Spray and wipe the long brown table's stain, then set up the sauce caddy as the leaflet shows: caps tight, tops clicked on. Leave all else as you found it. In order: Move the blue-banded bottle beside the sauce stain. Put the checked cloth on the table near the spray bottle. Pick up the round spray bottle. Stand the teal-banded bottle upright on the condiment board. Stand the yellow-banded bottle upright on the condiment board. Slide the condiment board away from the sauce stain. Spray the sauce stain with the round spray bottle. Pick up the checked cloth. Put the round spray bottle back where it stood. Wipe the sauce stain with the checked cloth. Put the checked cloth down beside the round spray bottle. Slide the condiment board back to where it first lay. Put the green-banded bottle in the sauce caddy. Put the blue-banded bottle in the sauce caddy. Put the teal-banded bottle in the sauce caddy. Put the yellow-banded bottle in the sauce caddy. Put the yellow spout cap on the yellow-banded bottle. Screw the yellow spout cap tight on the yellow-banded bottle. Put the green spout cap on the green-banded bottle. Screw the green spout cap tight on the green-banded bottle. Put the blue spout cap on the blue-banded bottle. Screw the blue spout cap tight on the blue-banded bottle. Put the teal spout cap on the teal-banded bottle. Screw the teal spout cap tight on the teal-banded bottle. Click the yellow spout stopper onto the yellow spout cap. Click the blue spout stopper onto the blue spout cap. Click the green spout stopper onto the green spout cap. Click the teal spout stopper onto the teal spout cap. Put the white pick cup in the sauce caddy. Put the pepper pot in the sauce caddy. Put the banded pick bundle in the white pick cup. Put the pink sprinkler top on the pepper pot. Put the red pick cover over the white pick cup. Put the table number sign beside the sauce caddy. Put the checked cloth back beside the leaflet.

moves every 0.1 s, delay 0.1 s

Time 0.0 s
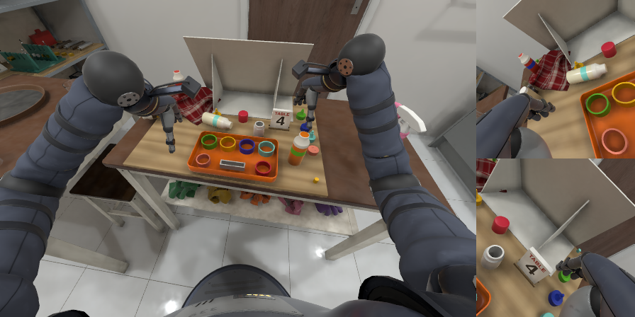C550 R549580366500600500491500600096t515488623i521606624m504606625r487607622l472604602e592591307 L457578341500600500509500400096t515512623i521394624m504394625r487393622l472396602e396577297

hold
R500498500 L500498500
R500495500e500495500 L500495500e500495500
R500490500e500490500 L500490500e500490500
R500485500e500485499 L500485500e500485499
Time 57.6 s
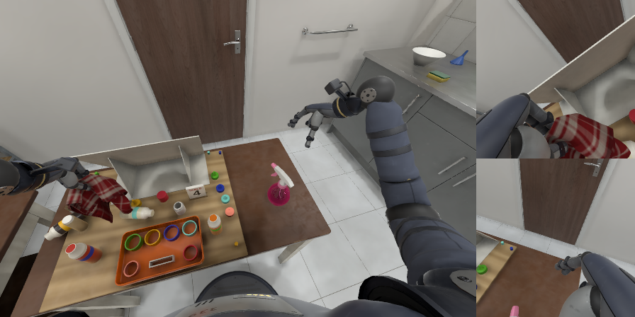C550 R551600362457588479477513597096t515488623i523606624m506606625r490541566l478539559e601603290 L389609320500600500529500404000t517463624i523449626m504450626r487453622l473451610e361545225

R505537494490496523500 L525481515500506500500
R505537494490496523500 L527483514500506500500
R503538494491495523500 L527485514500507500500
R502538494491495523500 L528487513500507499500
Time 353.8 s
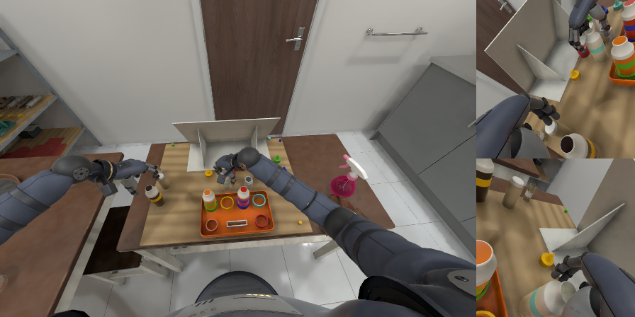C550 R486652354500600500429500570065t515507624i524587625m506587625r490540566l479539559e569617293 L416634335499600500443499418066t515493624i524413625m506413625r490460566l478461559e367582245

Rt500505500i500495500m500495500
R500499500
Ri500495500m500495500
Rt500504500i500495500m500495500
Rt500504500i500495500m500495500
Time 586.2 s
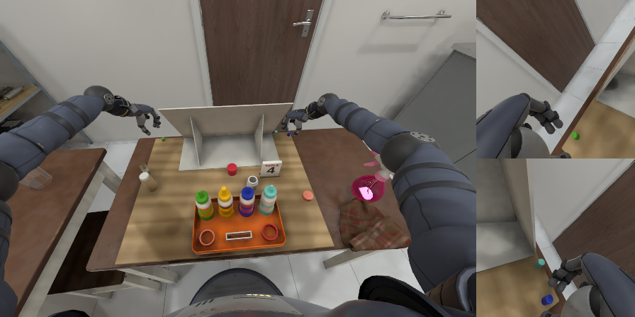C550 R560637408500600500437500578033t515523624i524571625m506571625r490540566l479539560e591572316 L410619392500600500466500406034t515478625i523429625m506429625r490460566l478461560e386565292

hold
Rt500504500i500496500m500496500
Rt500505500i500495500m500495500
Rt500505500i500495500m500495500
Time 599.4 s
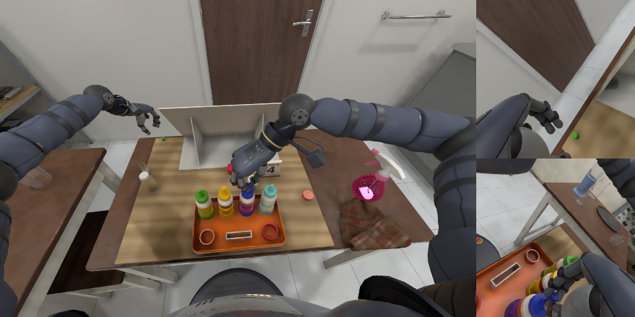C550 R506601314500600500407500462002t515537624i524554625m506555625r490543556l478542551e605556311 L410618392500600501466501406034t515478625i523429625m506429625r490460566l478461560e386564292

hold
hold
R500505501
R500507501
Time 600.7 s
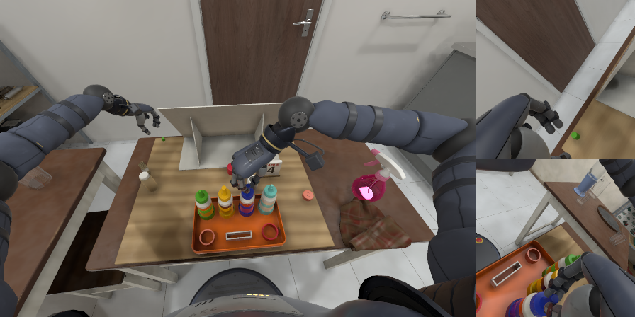C550 R506603314500600500407500462004t514535624i523553625m506556625r490543556l478542551e605557310 L410618392500600500466500406034t515478625i523429625m506429625r490460566l478461560e386564292

Rt500497500i500504500m500505500
Rt501490500i500515500m500512500r500499502l500499501
Rt501492500i500512500m500509500r500498506l500498505
Rt501495500i500508500r500499504l500499504
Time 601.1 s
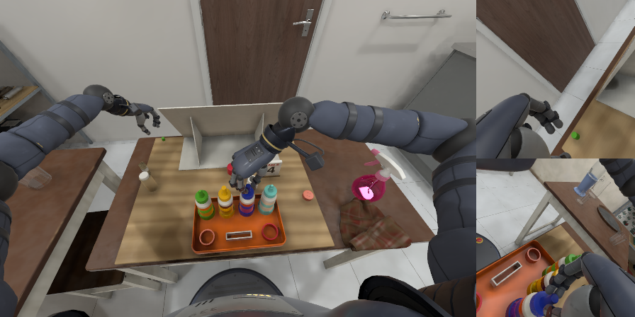C550 R506603314500600500407500462016t514530624i524561625m506563625r490543557l478541551e605557310 L410618392500600500466500406034t515478625i523429625m506429625r490460566l478461560e386564292

hold
Rr500500502l500500502
Rl500500503
R501497500l500500502 L500500501
R502483501500502500500r500500502l501500502 L502502506
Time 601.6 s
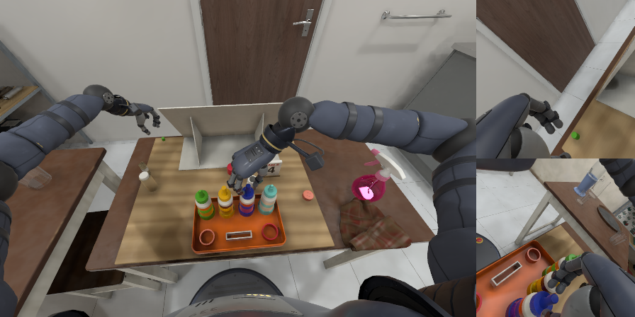C550 R506603314500600500407500462028t515525624i524568625m506569625r490541562l478540557e605557310 L410618392500600500466500406034t515478625i523429625m506429625r490460566l478461560e386564292

R506469504499504500500 L504507512500501500500
R517475512496512502500r500500502 L506520516
R528490520493520503500t500499500l500499501 L505530517
R535503524492524504500r500499501 L504522511
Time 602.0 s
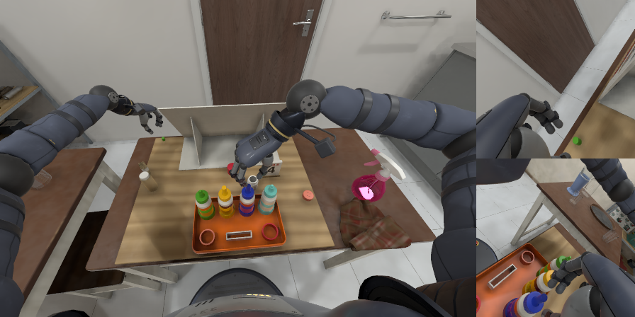C550 R510594317499600498405499470028t515525624i524569625m506569625r490541564l479540559e609554308 L411622397500600500465500406034t515478625i523429625m506429625r490460566l478461560e391567297

R536509524492525504500r500499501e530503467 L502507504
R535510523492525504500e526501468
R535510523493525503500i500501500m500501500 L499500499
R535510524493524503500
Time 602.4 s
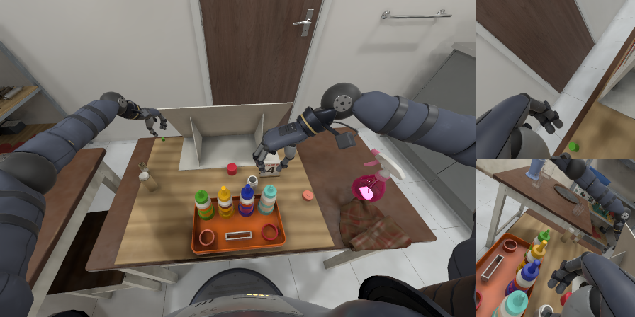C550 R524596326490599488401491507029t515524624i524569625m506569625r490540566l478539560e621555294 L412627400500600500465500406034t515478625i523429625m506429625r490460566l478461560e395569299

R535511525493524504500
R535511524492525504500
R535510523492525503500
R535510524493524503500
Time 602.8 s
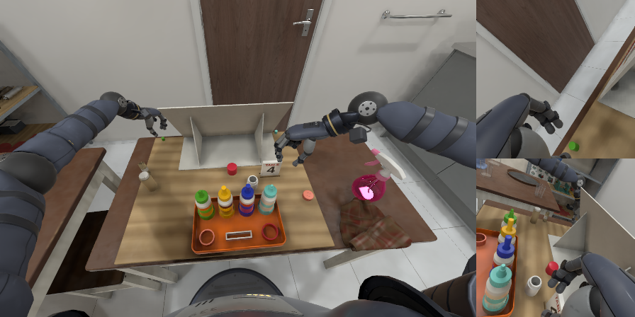C550 R539601336479596482411489543030t515524624i524569625m506569625r490540566l478539560e628556282 L412627400500600500465500406034t515478625i523429625m506429625r490460566l478461560e395569299

R534511527493524503500t500499500m500501500
R530513533493524503500
R525514539493523503500i500501500
R516514544495518503500e492503517
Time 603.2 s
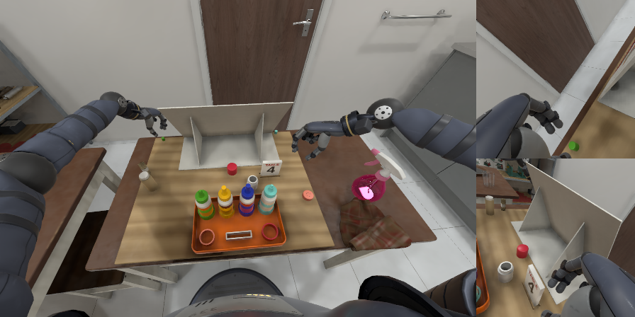C550 R552605349468593481433492573031t515524624i524569625m506570625r490540566l478539560e631557277 L412627400500600501465501406034t515478625i523429625m506429625r490460566l478461560e395569299

R508514548496514502500e486505527
R501513550497511501500e481505534
R497513550498509501500 L500500500499501500500
R495512550499508501500
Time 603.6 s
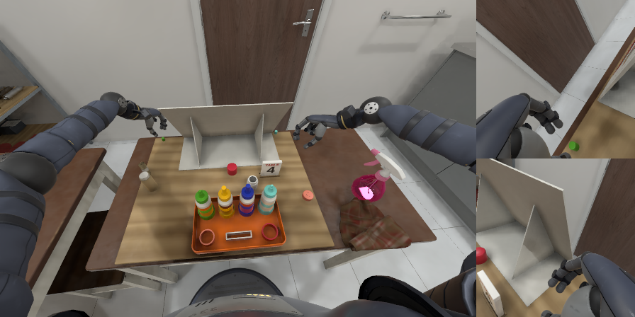C550 R557611368460590482451496587032t514524624i524570625m506570625r490540566l478539560e625559287 L412628400500600501465501406034t515478625i523429625m506429625r490460566l478461560e395569299

R495513550499508500500t501499500i500501500m500501500 L500499500500500500500
R495513550498508500500 L500500500
R495512550498508501500t500499500
R495512551499508501500
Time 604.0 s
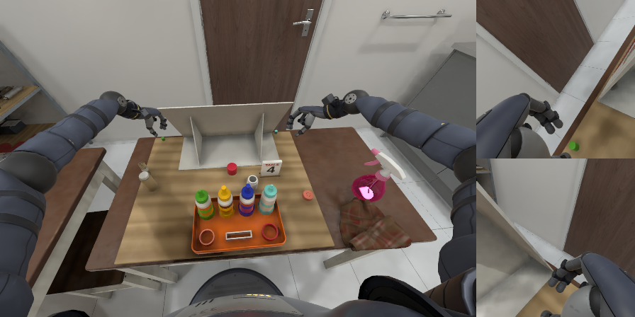C550 R555617390457589484462498593033t515523624i524571625m506571625r490540566l478539560e613564302 L412627400500600500464500407034t515478625i523429625m506429625r490460566l478461560e396569300

R495512547499507501500
R496508529499504500500
R497502510
hold
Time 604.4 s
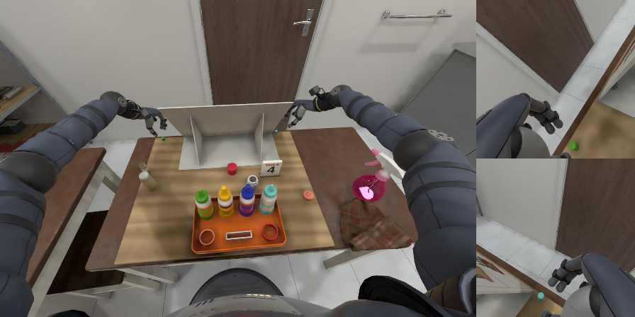C550 R554622408454587485471501596034t515523624i524571625m506571626r490540566l478539560e595568314 L412628399500600500464500407034t515478625i523429625m506429625r490460566l478461560e396569299

hold
hold
hold
R499500501
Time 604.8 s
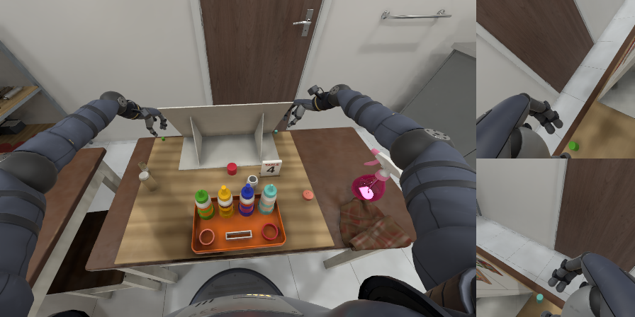C550 R554621408454588486471500596034t515523624i524571625m506571626r490540566l478539560e595568315 L412627400500600500464500407034t515478625i523429625m506429625r490460566l478461560e396569300

R499500501 L500500501
hold
hold
hold
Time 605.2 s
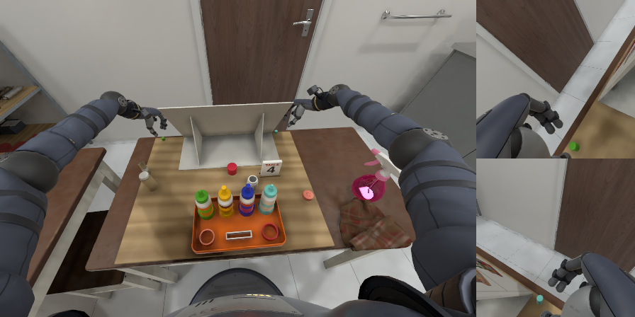C550 R553621409454588486471500596034t515523624i524571625m506571626r490540566l478539560e594568315 L412627400500600500464500407034t515478625i523429625m506429625r490460566l478461560e396569300

L500511499
L500522499
L500527499
L500524500
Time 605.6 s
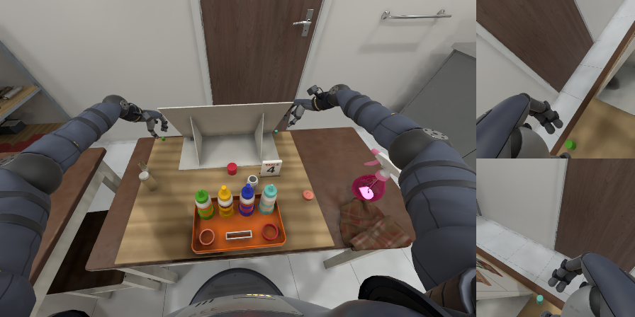C550 R553621409454588486471500596034t515523624i524571625m506571626r490540566l478539560e594568315 L412632400500600500464500407034t515478625i523429625m506429625r490460566l478461560e398572300

L500515500
hold
hold
Lt500495500i500504500m500503501
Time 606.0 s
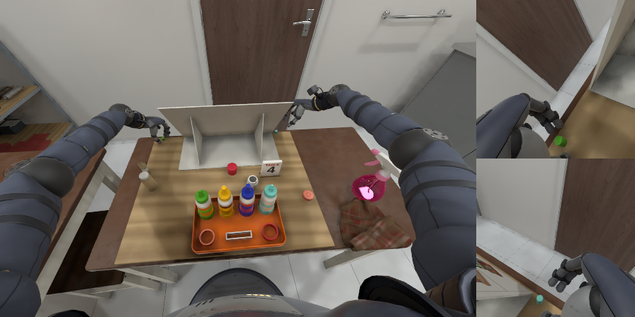C550 R553622409454588486471500596034t515523624i524571625m506571626r490540566l478539560e594568315 L412639400500600500464500407034t515478625i523429625m506429625r490460566l478461560e400575301

Lt500494500m500504501
Li500505500m500504500
Lt500495500i500505500m500506500
Lt500495500i500505500m500506500
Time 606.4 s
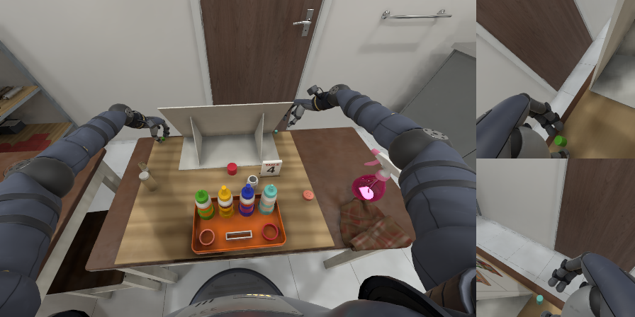C550 R553622409454588486471500596034t515523624i524571625m506571626r490540566l478539560e595568315 L412639400500600500464500407024t515472625i523433625m506433625r490460566l478461560e400575301

Li500505500m500505500
Lt500495500i500505500m500506500
Lt500495500i500505500m500506500
Lt500495500i500505500m500506500
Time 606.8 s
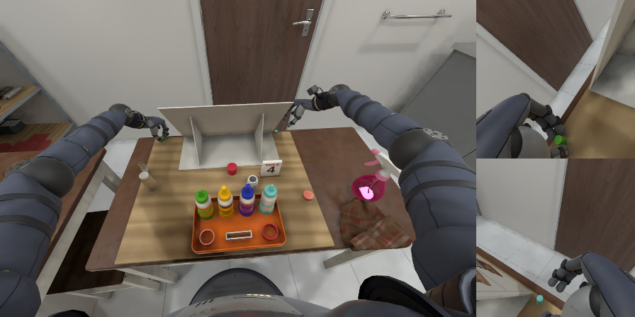C550 R553622409454588486471500596034t515523624i524571625m506571626r490540566l478539560e595568315 L412639400500600500464500407011t515466625i523440625m506441626r490460566l478461560e400575301

Lt500495500i500505500m500506500
Lt500498499i500501499m500501499
Lt500493497i500503498m500502498r500500499l501500499
Lt501488496i499504498m500504497r500500497l501500497
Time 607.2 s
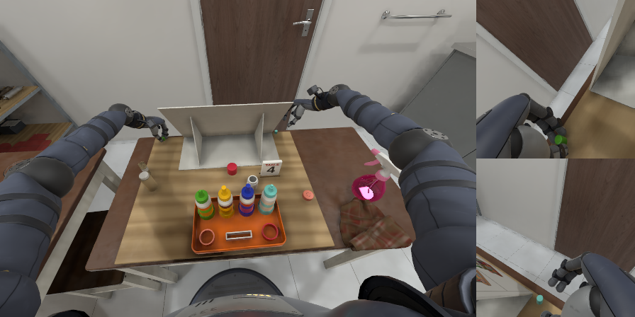C550 R553622409454588486471500596034t515523624i524571625m506571626r490540566l478539560e594568315 L412638400500600500464500407007t515465625i524442626m506444626r490460566l478461560e400575301

Lt501488496i499505498
Li499506498r500500497l501500497
Lt501491497r500500497l501500498
Lr500500497l500500498
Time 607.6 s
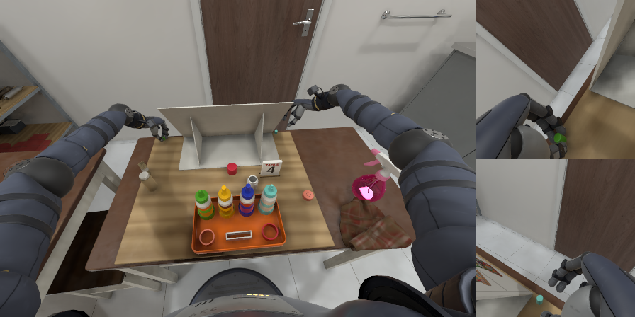C550 R553622409454588486471500596034t515523624i524571625m506571626r490540566l478539560e594568315 L412639400500600500464500407004t515463624i524442625m506444625r490460562l479461556e400575301

Lr500500497l500500498
hold
Lr500499497l500499498
L500499499
hold
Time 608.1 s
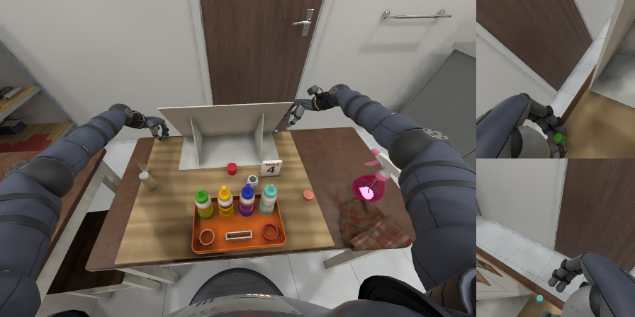C550 R553622409454588486471500596034t515523624i524571625m506571626r490540566l478539560e594568315 L412639400500600500464500407004t516463624i525442625m506445625r491460559l479460554e400575301

Li498507498r499499499l500499498
hold
hold
L501484493500501500500r500499499l500499499e485490492
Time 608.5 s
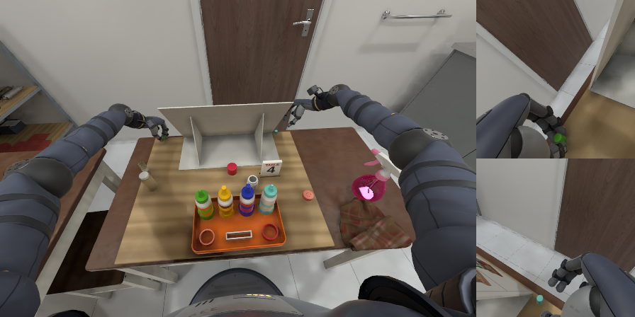C550 R553622409454588486471500596034t515523624i524571625m506571626r490540566l478539560e594568315 L412638400500600500464500407004t515463624i524442625m506445625r490459557l478459552e400575300

L502469483500502500500e469481482
L502468467500504500500
L503477454500506500500
L503482449500507499500
